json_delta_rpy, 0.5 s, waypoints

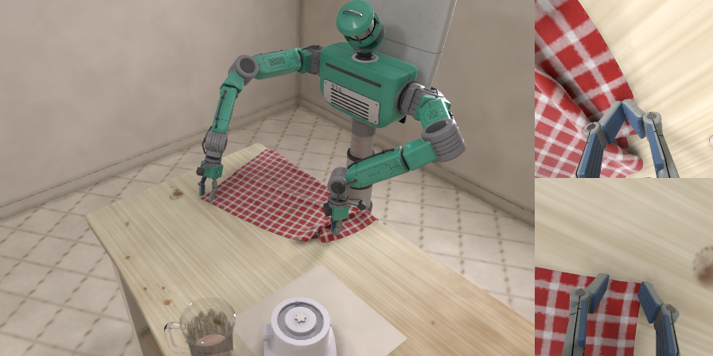R 712 -158 938, 35 8 -93, 21 -98 0, 40. L 479 311 936, 0 0 -100, 44 90 0, 0. Base. Camera 1409 1129 2040, -50 -64 -58, -78 62 -2

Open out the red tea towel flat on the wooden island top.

{"right": {"position": {"x": -0.2, "y": -0.3, "z": -15.9}}, "left": {"position": {"x": -0.6, "y": -0.4, "z": -15.9}, "rotation": {"roll": 0.1, "pitch": 0.2, "yaw": 0.0}}, "base": {"forward": -0.1, "left": -0.2, "turn_left": 0.0}}
